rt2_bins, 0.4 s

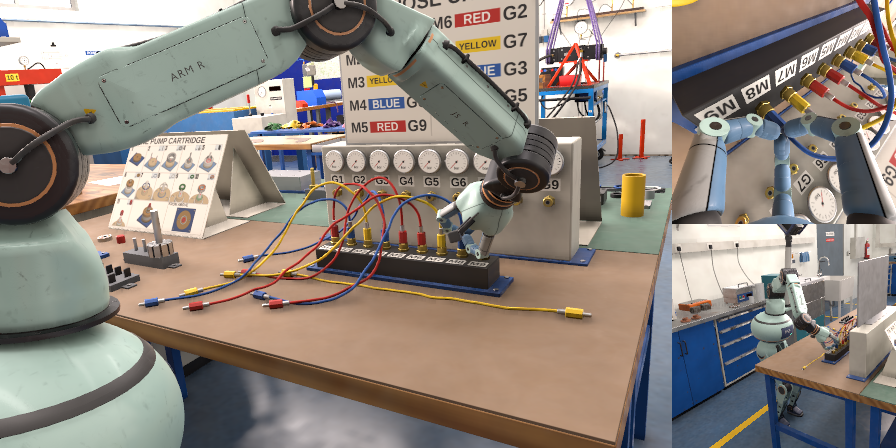R 595 -239 890, 50 59 -64, 41 49 77, 7, tips 0 -13 129, 10 3 132, -10 3 132. Base. Camera -315 -592 1179, 80 55 -25, 55 -83 -9

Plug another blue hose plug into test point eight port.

0 128 128 128 128 128 128 228 128 124 129 137 131 131 120 130 131 128 128 128
